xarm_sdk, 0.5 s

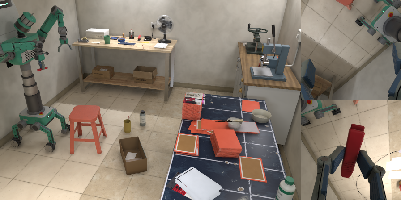R 390 -262 290, 0 0 -100, 86 -50 0, 23. L 390 172 317, -1 0 -100, -64 -77 1, 116. Base. Camera 1830 -2246 1156, -19 86 -47, 98 21 0
right.set_servo_cartesian([390.4, -262.3, 290.2, 179.9, 0.1, 59.8])
right.set_gripper_position(168)
left.set_servo_cartesian([389.8, 172.2, 316.9, 179.6, 0.1, -40.0])
left.set_gripper_position(850)
base.move(0.0, 0.0, 0.0)

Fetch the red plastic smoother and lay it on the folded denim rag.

right.set_servo_cartesian([390.5, -262.0, 290.3, 179.9, 0.0, 59.8])
right.set_gripper_position(4)
left.set_servo_cartesian([390.0, 172.6, 316.8, 179.6, 0.2, -40.0])
base.move(0.6, 157.5, 0.1)
